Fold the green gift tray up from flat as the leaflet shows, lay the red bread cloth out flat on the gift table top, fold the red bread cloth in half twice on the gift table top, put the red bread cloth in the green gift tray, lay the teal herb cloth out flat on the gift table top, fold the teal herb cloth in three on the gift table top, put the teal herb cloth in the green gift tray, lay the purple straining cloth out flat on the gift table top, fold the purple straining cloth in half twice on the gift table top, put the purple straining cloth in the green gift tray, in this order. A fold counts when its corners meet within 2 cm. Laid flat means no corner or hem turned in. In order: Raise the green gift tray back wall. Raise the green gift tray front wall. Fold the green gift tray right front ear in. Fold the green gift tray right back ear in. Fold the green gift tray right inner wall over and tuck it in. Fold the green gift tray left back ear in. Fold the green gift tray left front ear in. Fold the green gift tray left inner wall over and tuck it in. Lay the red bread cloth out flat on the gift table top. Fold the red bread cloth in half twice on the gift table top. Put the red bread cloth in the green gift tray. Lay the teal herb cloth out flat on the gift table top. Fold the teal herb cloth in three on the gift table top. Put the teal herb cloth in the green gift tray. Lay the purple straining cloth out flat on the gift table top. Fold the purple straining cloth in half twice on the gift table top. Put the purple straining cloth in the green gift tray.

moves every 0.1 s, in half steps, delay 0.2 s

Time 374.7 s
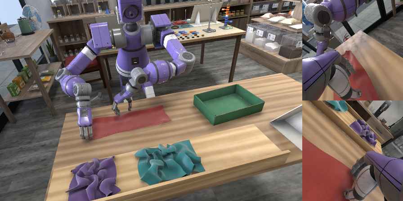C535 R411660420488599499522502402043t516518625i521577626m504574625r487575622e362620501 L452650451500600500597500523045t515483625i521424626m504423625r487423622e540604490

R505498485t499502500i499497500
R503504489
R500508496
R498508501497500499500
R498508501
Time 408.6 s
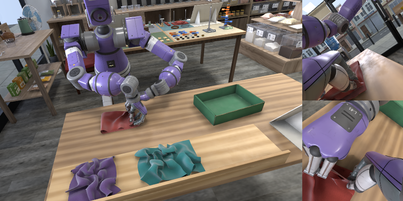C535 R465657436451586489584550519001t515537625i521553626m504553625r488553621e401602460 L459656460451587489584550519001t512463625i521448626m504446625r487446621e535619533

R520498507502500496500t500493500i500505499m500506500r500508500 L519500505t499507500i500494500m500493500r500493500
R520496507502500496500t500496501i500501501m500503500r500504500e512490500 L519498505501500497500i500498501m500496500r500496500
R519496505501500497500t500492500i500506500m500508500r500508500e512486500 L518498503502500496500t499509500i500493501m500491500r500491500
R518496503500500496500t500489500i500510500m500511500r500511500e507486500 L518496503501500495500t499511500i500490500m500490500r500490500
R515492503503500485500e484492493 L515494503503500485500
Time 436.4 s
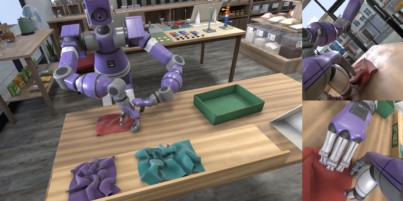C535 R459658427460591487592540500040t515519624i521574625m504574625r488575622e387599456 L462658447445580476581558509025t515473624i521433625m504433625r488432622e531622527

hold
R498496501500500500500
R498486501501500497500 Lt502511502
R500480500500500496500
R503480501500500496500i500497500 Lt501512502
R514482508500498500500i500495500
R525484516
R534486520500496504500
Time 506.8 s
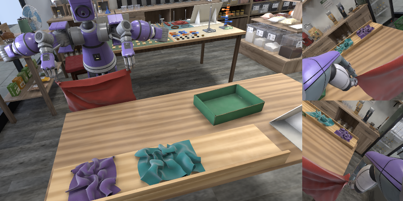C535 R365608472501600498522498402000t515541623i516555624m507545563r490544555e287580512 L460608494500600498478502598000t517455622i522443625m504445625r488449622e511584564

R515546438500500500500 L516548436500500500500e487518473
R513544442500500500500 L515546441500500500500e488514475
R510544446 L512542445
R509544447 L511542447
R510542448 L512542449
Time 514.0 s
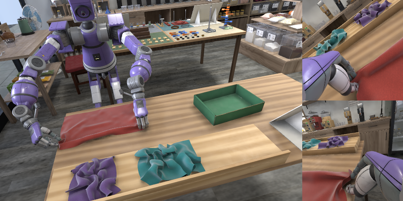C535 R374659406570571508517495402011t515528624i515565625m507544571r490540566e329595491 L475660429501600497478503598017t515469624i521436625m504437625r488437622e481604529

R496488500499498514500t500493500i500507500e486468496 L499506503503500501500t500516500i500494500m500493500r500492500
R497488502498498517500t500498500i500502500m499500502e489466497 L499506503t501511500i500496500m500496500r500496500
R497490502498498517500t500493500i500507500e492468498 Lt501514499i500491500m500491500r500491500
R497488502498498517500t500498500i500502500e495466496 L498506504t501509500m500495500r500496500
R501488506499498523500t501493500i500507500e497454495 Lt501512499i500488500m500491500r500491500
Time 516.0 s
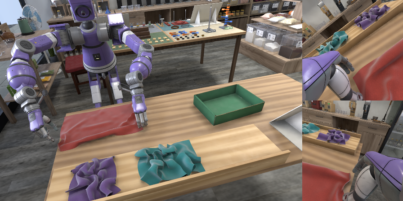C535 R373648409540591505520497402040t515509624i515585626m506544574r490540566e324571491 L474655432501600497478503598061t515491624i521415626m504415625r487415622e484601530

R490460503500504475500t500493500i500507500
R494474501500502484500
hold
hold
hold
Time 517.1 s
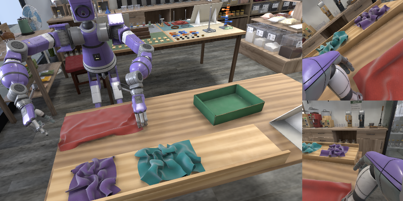C535 R373637408559580501516489402054t515500624i515594626m506544574r490540566e313573495 L474655432501600497478503598061t515491624i521415626m504415625r487415622e484601530

R555466475468500497500
R559460473466502497500
R555460471465508499500
R549466472468512504500e523520492
R545470474472516507500e524528493
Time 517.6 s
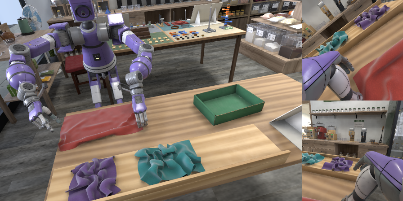C535 R385630403561577484517468407054t515500624i515594626m506544574r490540566e316578493 L474655432501600497478503598061t515491624i521415626m504415625r487415622e484601530

R535480480477520513500e522536494
R523486484486522520500e521534497
R511504491497522523500e520536498
R500516500506518527500e518534499
R488526507513516532500e514532501
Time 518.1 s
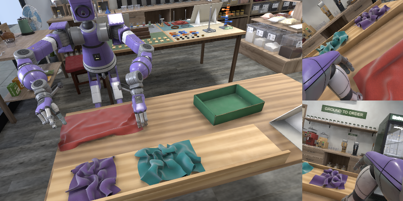C535 R396621394549575456508446416054t515500624i515594626m506544574r490540566e322585492 L474655432501600497478503598061t515491624i521415626m504415625r487415622e484601530

R481534515519512533500e514528501
R475542526526508534500e511526503
R476538530530502532500e508520502
R480538537530496529500e508520502
R482532538529492523500e505516501
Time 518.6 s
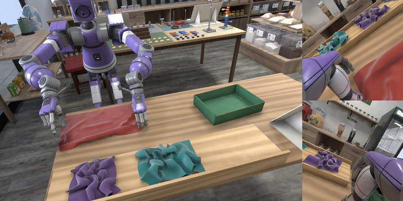C535 R391629398521591463509461408054t515500624i515594626m506544574r490540566e326593492 L474655432501600497478503598061t515491624i521415626m504415625r487415622e484601530

R485524534524492518500e504510502
R488520528520492514500e504510502
R495512519514494508500
R499506510
hold
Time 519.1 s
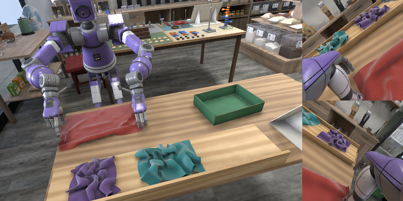C535 R386638408504599487520486403054t515500624i515594626m506544574r490540566e327597492 L474655432501600497478503598061t515491624i521415626m504415625r487415622e485601530

hold
R499500498
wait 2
Rt500497500i502503500m500501511r500499505
Rt500493500i504508500m499509532r499501525
Rt500490500i505510499m498538547r498527550
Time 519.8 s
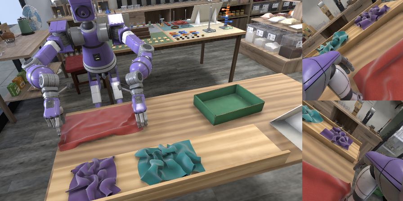C535 R386639409502599490521490403054t515500624i515594626m506544574r490540566e327597492 L474655432501600497478503598061t515491624i521415626m504415625r487415622e484601530

Rt500491499i504508499m498559538r497555550
Rm499553518r498563528
Rm500526502r500536506
Rm500510499r500518498
Rr500508498
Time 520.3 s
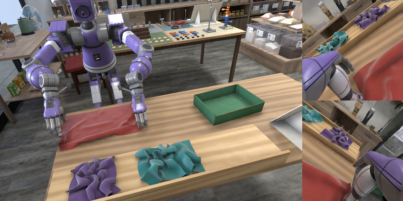C535 R386639409502599490521490403096t515488623i520605624m504596626r487588624e327597492 L474655432501600497478503598061t515491624i521415626m504415625r487415622e484601530

R502506499t500504501i500494501m500496500r500499499 L497500499503500501500t500498500r500503500
R504520500503498501500m500495500r500497499 L494500497505500501500t500493500i500503500m500502500
R508530498504498502500t500509501i500491501m500490500r500491500 L489500493508500502500t500498500i500502500r500502500
R509530495504500502500i500493501m500495500r500495500 L489500493511500503500t500497500i500504500m500505500r500503500
R507530496504500500500t500511500i500490500m500491500r500491500 L487498494510500501500t500497500i500505500m500505500r500505500
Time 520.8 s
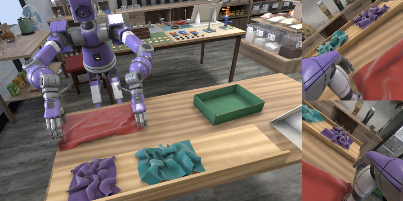C535 R386640409502600491522490403095t515491624i521601625m504601625r488601622e328598492 L473655432500600499478501598058t515489624i521416626m504415625r488417622e483601529

R508532498504500500500t500511500i500490500m500489500r500489500 L488498495508500502500m500505500
R508532498503500501500t500505501i500498500m500498500r500494500 L489500497508498502500t500496500i500505500m500505500r500505500
R508530498504500502500t500502500i500499500m500499500r500499500 L490500494510500501500t500501500i500501500m500501500
R507530496t500505500i500495500m500496500r500496500 L490500494510500501500t500495500i500503500m500501500r500505500
R507530496503500501500t500509500i500489500m500488500r500490500 L487498494508500502500t500499500i500503500m500502500r500502500
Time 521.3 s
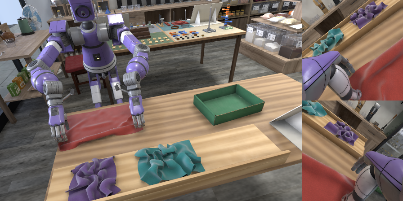C535 R388648408501600494522494403069t515504624i521588625m504589625r488589621e334601492 L470655430498600507478493597048t515484624i521422626m504421625r488422622e477599524

R505528497503500501500t500510500i500489500m500488500r500488500 L491502496508500502500t500496500i500504500m500505500r500502500
R500522500t500510500i500489500m500488500r500488500 L496510498m500501500r500501500
R496518500t500509500i500495500m500495500r500495500 L500514500t500490499i500506499m500502500
R492518498500500500500t500502500i501495500m500495500r500496500 L498516501t500501500i500501500m500500501
R494516497t500503500r500498500 L500516500t500495499i500504499m500503500
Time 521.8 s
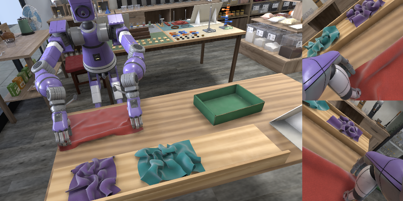C535 R390656408500600497522497403047t515515625i520577626m504578625r488577622e338603492 L467656429496599515478484596039t515481624i521427626m504426625r488427622e471597520

R495516499t500503499i500496499r500494500 L500518500t500503500i500498500m500501500
R492512498t500510498i500494499m500497499r500493500 L500514500
R486506496t500502500i500499500m500499500r500499500 Lt500502501
R480502493t499499500i500502500r500503500
R480502493 Li501497501
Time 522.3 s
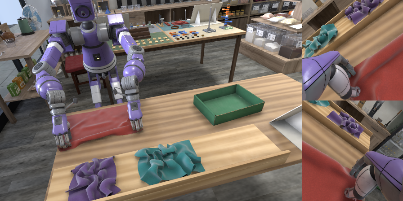C535 R388660407500600497522497403034t516522624i521570625m504572625r488570622e339604493 L467660429496599515478485596033t515478624i521430625m504428625r488427622e469599520

R480504493t499497500i500502500m500501500 Li501496501
R479504496r500501500 Lm500499501
R479504496 Li500496501
R478504494 Li500495501
R477504492
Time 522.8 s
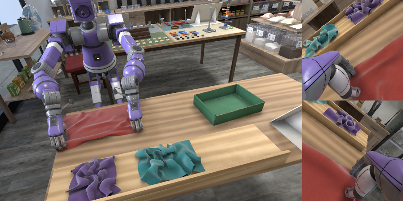C535 R383660406500600497522497403036t516522624i521572625m504572625r488573622e336604493 L467660429496599515478485596034t515479625i521430625m504428625r488427622e470599520

R479504491t498499501 Li500495501m500498501
R480504493t497499501
R478504494 Li500495501
R482498497t496499500
R490486503t495499500
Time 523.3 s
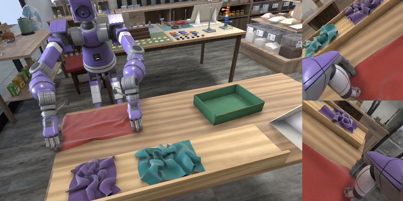C535 R379660405501600497522497403036t517521624i521572625m504573625r488573622e334604493 L467659429496599514478485596035t515479625i521429625m504428625r488427622e470599520

R498472508e474486499 Li500495500
R501466511t501500500 Lm500498500
R500474509
R502488503
hold
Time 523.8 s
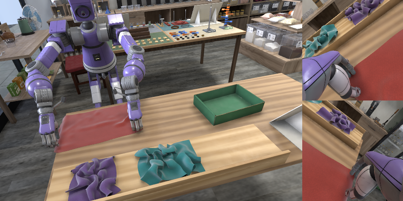C535 R375655406500600497522497403037t513520625i521572625m504573625r488573622e329602493 L467659429496599514478485596036t515479625i521427625m504428625r488427622e470599520

R502500499
hold
R501500502 L503504501
R498494517503500501500 L502496503499500498500i499496501m500499500
R497488534i500501500m500501500r500501500 L500484509496500498500
R494482545503500501500 L498476513495500499500i500499501m500501500
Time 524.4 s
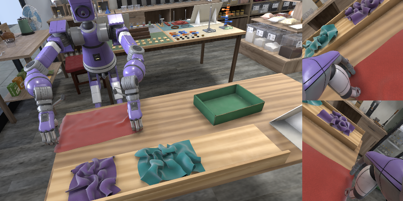C535 R376654407500600497522497403037t515521625i521572625m504573625r488573622e327602493 L467659429496599514478485596036t515479625i521427625m504427625r488427622e470599520

R496482549504500500500 L496474514493500500500i500503500
R493490552 L493480532i501504499
R492498558 L491488553496500500500t500501500e563502547
R491500561 L489494569496500500500
R491500561 L486496572497500499500m500499500r500499500
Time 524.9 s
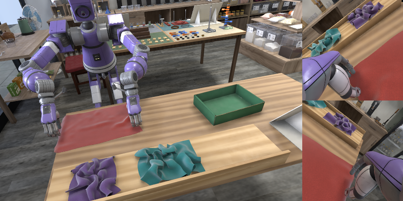C535 R374650418500600499522499403038t515521625i521573625m504574625r488574622e317602497 L466654433498600510478490597037t515479625i521426626m504427625r488427622e479600526

R489500562 L484496573497500499500
R490502559t500499499i500501500r500501500e461496520 L487494570i500499500
R491500561 L488494571498500501500
R491500561t500499500 L488494567497500499500t500501500
R489502562 L487496570497500499500
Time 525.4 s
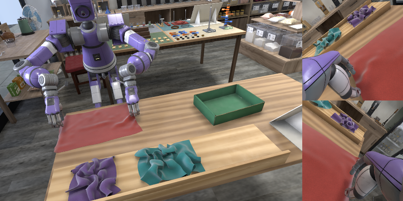C535 R372650434500600499522499403038t515521625i521573625m504574625r488574622e305603503 L463653452499600505478495597038t515479625i521427625m504426625r488426622e494601540

R489502562m500501500 L487496570498500501500r500499500e530494545
R492502562 L487496570498500501500e529492543
R492500562 L487494570497500499500i500499500m500499500e525492543
R490500559 L487496570497500499500e521496541
R489500557 L488494567497500499500e520494539
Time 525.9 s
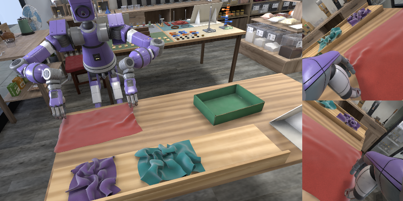C535 R369650451500600499522499403040t515520625i521574625m504574625r488575622e296603509 L460651470499600502478498597039t515480625i521426625m504426625r488426622e503601552

R494504538 L491498544
hold
R500500500 L500502500
hold
R504500502 L501500497
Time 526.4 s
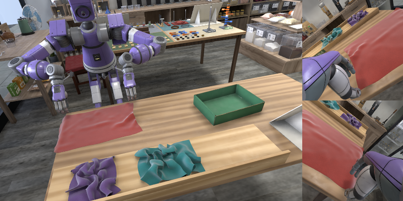C535 R367650462500600500522500403040t515520625i521574625m504575625r488575622e291603514 L457650484500600499477501597040t515480625i521425625m504425625r488425622e507600560

R534498511501494502500 L506498471
R568498519503488501500m500499500e546514467 L513498437i500501500m500501500
R589496523503486501500e560516459 L516500419503500501500
R590498525503486501500i500499500r500499500e565518461 L518500418r500501500
R586496525503486501500e567518464 L517498421502500499500
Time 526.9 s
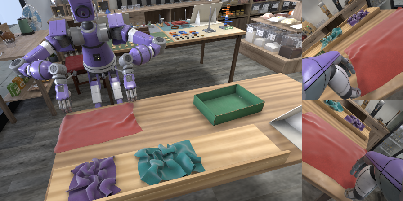C535 R374650464500600501526501404040t515520625i521574625m504574625r488575622e295604510 L458650477500600500478500597040t515480625i521426625m504426625r488425622e505600557

R588496526503486501500e571516467 L518496418502500499500t500499500
R586496522501486502500e573514470 L519496420
R586498522500486500500e573512474 L518498423501500502500i500501500
R586502525503486501500t500501500e575510478 L515502429503500501500
R583506524505486501500m500499500e575508482 L514508439505500501500m500501500
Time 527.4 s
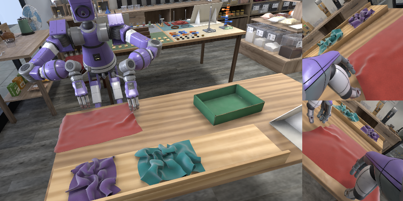C535 R396649470499600503537503407039t515520625i521573625m504574625r488574622e314608501 L463649458499600503478497597038t515480625i521426625m504426625r488426622e497600543

R582508522505484501500e574506485 L512514445505500501500
R582510522504484502500 L513516446505500501500t500499500r500501500
R579510522504486502500 L513514446505500501500
R578508520504486502500i500499500r500499500 L511512450505500501500
R581510521504484502500 L506510467
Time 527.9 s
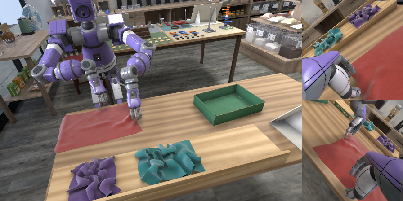C535 R421650477496600506551508414038t515520625i521573625m504573625r488574622e335611496 L467652439497600509478491597037t515479625i521427625m504427625r488426622e486599530

R581510521504484502500e573494502
R580510523505486501500 L502500499499498498500
R577510523505486501500 L501502502
R553518516503490501500 L500512500
R520526507 L500524500
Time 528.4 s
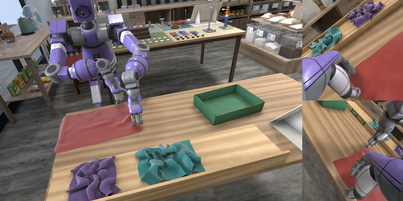C535 R442653483491599510562513422037t515520625i521572625m504573625r488573622e355610496 L468654432497599512478488597036t515479625i521427625m504427625r488427622e478598524

R504532502 L499528498
R501530502 L499528498
R501520502 L500520500
hold
hold
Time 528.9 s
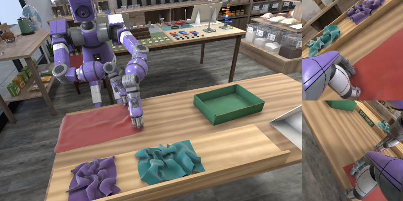C535 R449659485490599511565514425037t515520625i521572625m504573625r488573622e362613499 L468658432497599512477488597036t515479625i521427625m504427625r488427622e476601524

Ri500502501 L502504496
Rm501501501 L502504492
Rm501502501 L500504488i499499501
Ri500503501 L500504488500500500500
L500504488
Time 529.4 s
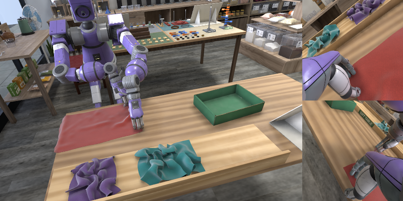C535 R449660485491599510565513425036t515520625i521571625m504572625r488573622e361613499 L468660431497599511478489597035t515479625i521429625m504428625r488427622e475601523

L502504487
Ri501503501 L502504487499500498500i500496501
L500506488
Ri501504501 L500506488i501495501
Ri501504500m499502500 L500502488500500500500i501494500
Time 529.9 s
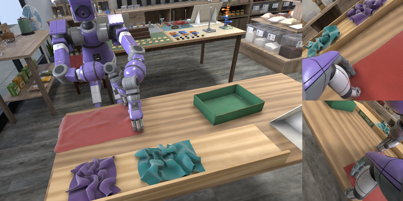C535 R449660485491599510565513425036t515520625i520571625m504572625r488573622e361613499 L468660428497599511478489597034t515479625i520430625m504428625r488427622e470600521

L501492495
L500482500498500501500i501495500
Ri501505501 L502472503497500499500i500499500
L500472504497500499500i500502500
L501480502i499503500
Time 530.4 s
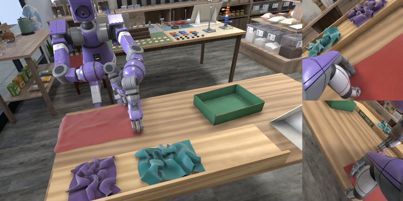C535 R449660485491599510565513425036t515520625i521571625m504573625r488573622e361613499 L468659426498599510478490597037t515479625i521425625m504428625r488427622e469599520

hold
Ri500505501m500501501 Li500501500
hold
R498506501 L498500504t500501500r500499500
R500494500501502502500i500506501 L494496526
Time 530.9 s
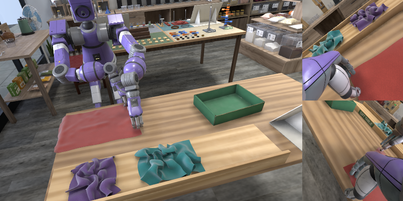C535 R449660485491599510565513425037t515520625i521572625m504573625r488573622e361613499 L468654427498600508477492597036t515479625i521427625m504428625r488427622e472598521

R499478498501504502500r500501500 L491492553i500499500m500499500e569504544
R499466498500504500500i500502500 L489488566497500499500t500501500
R492464498500506500500i500497499m500500499e494480490 L487484570t500501500i500499500m500498500r500499500
R462478490500508500500i500496499e467486487 L486484568i500499500m500499500
R429490481500512500500 L487488565
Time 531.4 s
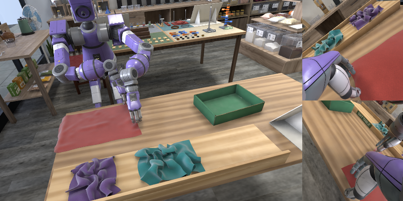C535 R449655485491599510563513424040t515520625i521577626m504574626r488574622e362612498 L466652438498600506477493597038t515480625i521427626m504427625r488426622e484599529

R413498476500514500500 L491492544
R411498477500514500500 L496496521
R414500478500512500500 L499500505
R413500476498512501500e420496502 L498500504
R411498477498514501500e420492504 L495500519
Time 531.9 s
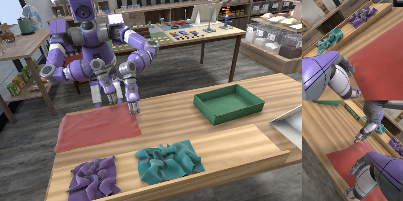C535 R429652480493599511554513417038t515520625i521574625m504574625r488574622e346611496 L464649449498600507477493597039t515480625i521426626m504426625r488425622e493599538

R411496477500514500500t500499500r500501500e420492509 L491500537
R414498478500514500500e422494512 L489502550
R414498478498514501500e424492516 L489502553
R415498477498514501500e427490521 L487504554
R414498475500514500500e426486524 L486502556
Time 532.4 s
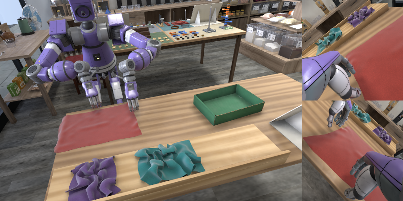C535 R408652474495599510544511411039t515520625i521574625m504574625r488574622e324610498 L462649456498600507477493597039t515480625i521426626m504426625r488425622e497599542

R413498476500512500500 L486502556503500501500
R411498477499512498500 L486504556
R410496475497514499500 L487504554
R412498479498514501500 L486504552
R414498478500514500500 L487508546
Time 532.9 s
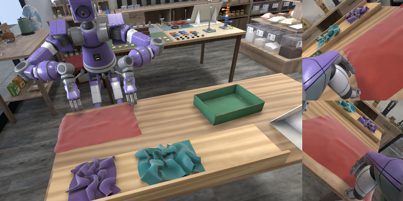C535 R382651468497600509532510406039t515520625i521574625m504574625r488575622e304607505 L458650472498600507477493597039t515480625i521426626m504426625r488425622e502600551

R416500479500512500500e445472536 L491512540
R448508486500508500500 L494516526503500501500
R477518492 L497522518
R494524497 L498524513
R496522498 L499522510
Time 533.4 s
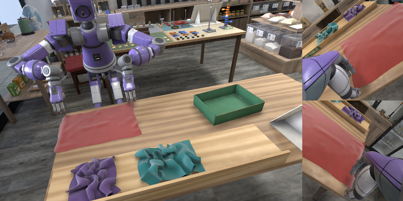C535 R364652463498600509522509403039t515520625i521574625m504574625r488575622e290601514 L456653483498600508477492597039t515480625i521426626m504426625r488425622e505601557

R497522499 L499522505e501502502
R500524500 L500522500
R500524500 L501520502497500499500
R501522502498500501500 L499516505
R499516510495500499500 L499510510495500499500
